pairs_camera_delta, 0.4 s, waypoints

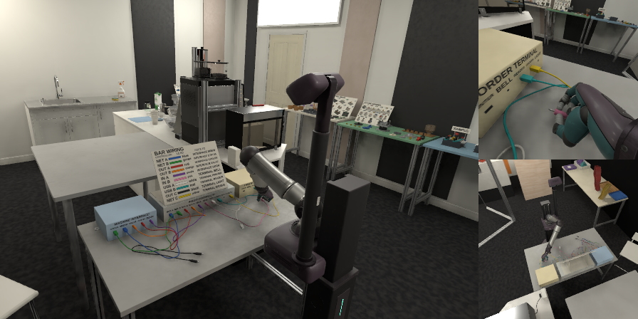R 136 256 1900, -33 69 64, 78 -18 60, 0, tips 14 35 106, 19 55 108, 6 45 62, -11 44 55, -22 42 50. Base. Camera 901, 4 -94 -34

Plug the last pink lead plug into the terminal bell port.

position x=-2 y=+17 z=+6 rotation rx=+0.0 ry=+0.3 rz=-0.2 thumb thumb_x=+1 thumb_y=+11 thumb_z=-6 index index_x=+3 index_y=-12 index_z=-8 middle middle_x=+0 middle_y=-1 middle_z=+0 ring ring_x=+1 ring_y=-1 ring_z=+0 little little_x=+0 little_y=+0 little_z=-1 | base forward=+0 left=+0 turn_left=+0.0
